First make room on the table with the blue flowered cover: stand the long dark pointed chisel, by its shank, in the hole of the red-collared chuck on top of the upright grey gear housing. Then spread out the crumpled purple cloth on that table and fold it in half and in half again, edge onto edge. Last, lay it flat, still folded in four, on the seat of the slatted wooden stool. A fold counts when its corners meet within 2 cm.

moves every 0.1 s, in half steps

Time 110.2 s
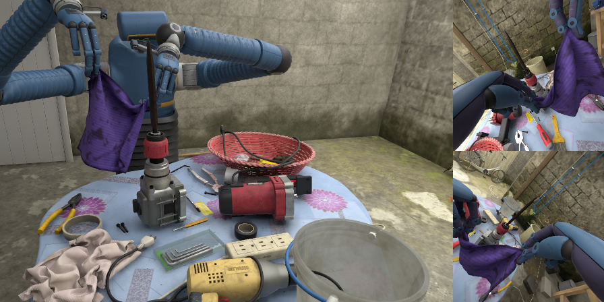C522 R421531455514597479554475420000t514533644i523545643m506545643r491536558e308559516 L453557472476591465467526591000t514465644i524454643m505454643r491464557e553536589

R522468527505506504500 L481550489495518537500
R520470526505506504500 L481546489495516532500i497511495m500510494
R516480521 L486536493496512524500t502488500i498504497m500503497r500502503
R510486514 L491522497499506515500t501505501i500490499m501489499r500504508
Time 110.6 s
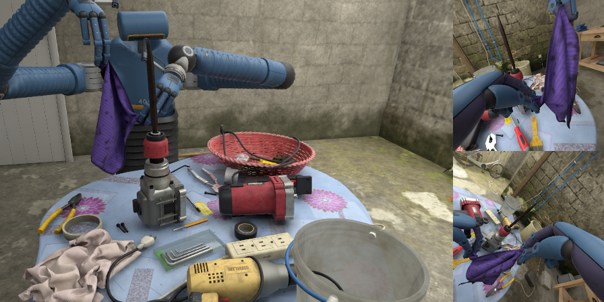C522 R425526460511598482551479417000t514533644i523545643m506545643r491536558e313554515 L448566469453582467472522593000t514465644i525453643m506453643r491465558e557550590

R504490508 L496504501499504508500t500518501i500484499m500484499r500502507
Lt500522500i499483500m500482500r500503508
R499496502502500501500 L499498502t500514499m500489500r500501506
L499498502t500504499m500496500
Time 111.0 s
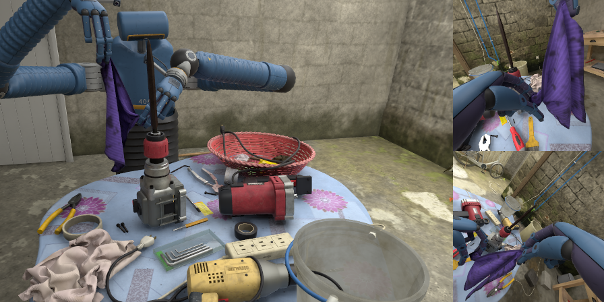C522 R426525461511598482551479417000t514533644i523545643m506545643r491536558e314553515 L447567469449580467473521594035t515484644i523434642m506433642r491469569e558553590

L505496504i500499500
L511492506t500501500
L517488511
L523486513e512494515
